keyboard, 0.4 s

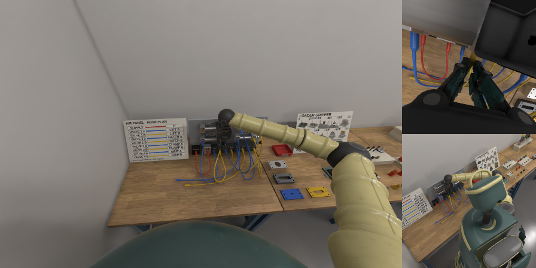R 124 623 569, -1 99 12, 100 0 7, 12. Head 6 43. Camera 810, 0 68 73, 100 0 0

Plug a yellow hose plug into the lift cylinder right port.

> d1 r1 w4 z12
